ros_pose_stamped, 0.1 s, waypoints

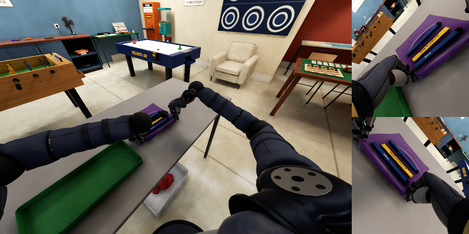R 588 -273 28, -1 -2 -100, 80 59 -2, 0, tips 16 41 126, 22 51 126, 4 48 126, -13 47 121, -28 49 109. L 518 -53 29, 0 0 -100, -98 -20 0, 0, tips 16 -41 126, 25 -51 126, 5 -50 126, -13 -47 122, -28 -49 109. Base. Camera 125 -39 487, 67 -34 -66, -46 -89 0
right_pose: {position: {x: 0.5882, y: -0.2725, z: 0.0285}, orientation: {x: -0.450, y: -0.893, z: 0.012, w: 0.002}}
right_gripper: {position: 0.0000}
right_thumb: {thumb_x: 0.0157, thumb_y: 0.0409, thumb_z: 0.1255}
right_index: {index_x: 0.0221, index_y: 0.0514, index_z: 0.1260}
right_middle: {middle_x: 0.0041, middle_y: 0.0481, middle_z: 0.1264}
right_ring: {ring_x: -0.0129, ring_y: 0.0471, ring_z: 0.1212}
right_little: {little_x: -0.0279, little_y: 0.0490, little_z: 0.1091}
left_pose: {position: {x: 0.5177, y: -0.0533, z: 0.0291}, orientation: {x: -0.774, y: 0.633, z: 0.002, w: 0.001}}
left_gripper: {position: 0.0000}
left_thumb: {thumb_x: 0.0160, thumb_y: -0.0412, thumb_z: 0.1259}
left_index: {index_x: 0.0248, index_y: -0.0513, index_z: 0.1261}
left_middle: {middle_x: 0.0045, middle_y: -0.0495, middle_z: 0.1263}
left_ring: {ring_x: -0.0127, ring_y: -0.0474, ring_z: 0.1218}
left_little: {little_x: -0.0280, little_y: -0.0492, little_z: 0.1089}
base: {forward: 0.0000, left: 0.0000, turn_left: 0.000}

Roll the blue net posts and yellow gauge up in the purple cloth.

right_pose: {position: {x: 0.5751, y: -0.2781, z: 0.0286}, orientation: {x: -0.450, y: -0.893, z: 0.013, w: 0.005}}
right_thumb: {thumb_x: 0.0169, thumb_y: 0.0619, thumb_z: 0.1175}
right_index: {index_x: 0.0200, index_y: 0.0404, index_z: 0.1219}
right_middle: {middle_x: 0.0047, middle_y: 0.0416, middle_z: 0.1231}
right_ring: {ring_x: -0.0129, ring_y: 0.0473, ring_z: 0.1216}
right_little: {little_x: -0.0277, little_y: 0.0497, little_z: 0.1091}
left_pose: {position: {x: 0.5075, y: -0.0573, z: 0.0295}, orientation: {x: -0.772, y: 0.635, z: 0.003, w: 0.000}}
left_thumb: {thumb_x: 0.0173, thumb_y: -0.0636, thumb_z: 0.1177}
left_index: {index_x: 0.0203, index_y: -0.0378, index_z: 0.1211}
left_middle: {middle_x: 0.0049, middle_y: -0.0422, middle_z: 0.1226}
left_ring: {ring_x: -0.0127, ring_y: -0.0481, ring_z: 0.1218}
left_little: {little_x: -0.0278, little_y: -0.0493, little_z: 0.1089}
base: {forward: 0.0005, left: 0.0000, turn_left: -0.001}
